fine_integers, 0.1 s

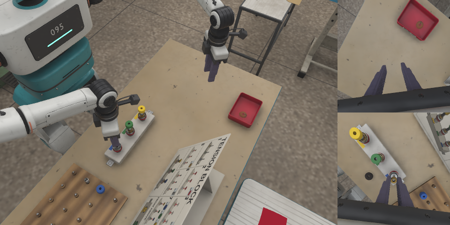R 416 -91 91, 0 0 -100, 75 -66 0, 18. L 534 338 130, 0 0 -100, 73 -68 0, 44. Base. Camera 801 -361 915, -30 48 -83, 82 58 3
41622,-9055,9110,28643,12892,-41,1813,53420,33812,12962,-28770,-12594,-12,4389,0,0,0

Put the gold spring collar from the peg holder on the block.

41585,-9019,8812,28642,12897,-45,1368,53431,33794,12976,-28772,-12594,-8,4389,3,2,1
